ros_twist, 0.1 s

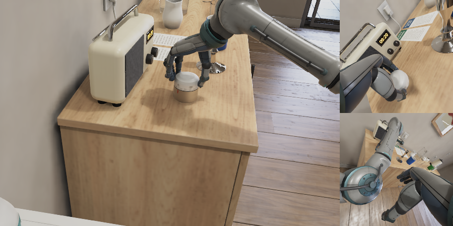R 416 119 194, 0 0 -100, 76 65 0, 93, tips 15 -10 122, 21 103 119, 4 105 123, -13 105 119, -28 101 98. L 609 516 55, 0 0 -100, -59 -81 0, 55, tips 16 -12 123, 21 -80 123, 4 -82 123, -12 -77 120, -28 -79 107. Camera -164 604 470, 83 -5 -56, -2 -100 6

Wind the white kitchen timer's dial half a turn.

right_twist: {linear: {x: 0.000, y: 0.000, z: 0.000}, angular: {x: 0.00, y: 0.00, z: 0.00}}
right_gripper: {position: 0.093}
right_thumb: {thumb_x: 0.000, thumb_y: 0.000, thumb_z: 0.000}
right_index: {index_x: 0.000, index_y: 0.000, index_z: 0.000}
right_middle: {middle_x: 0.000, middle_y: 0.000, middle_z: 0.000}
right_ring: {ring_x: 0.000, ring_y: 0.000, ring_z: 0.000}
right_little: {little_x: 0.000, little_y: 0.000, little_z: 0.000}
left_twist: {linear: {x: 0.006, y: 0.005, z: -0.009}, angular: {x: 0.00, y: 0.00, z: 0.00}}
left_gripper: {position: 0.039}
left_thumb: {thumb_x: 0.002, thumb_y: -0.023, thumb_z: -0.029}
left_index: {index_x: -0.002, index_y: 0.047, index_z: -0.019}
left_middle: {middle_x: 0.007, middle_y: 0.048, middle_z: -0.010}
left_ring: {ring_x: 0.000, ring_y: 0.044, ring_z: 0.000}
left_little: {little_x: -0.001, little_y: 0.056, little_z: 0.012}
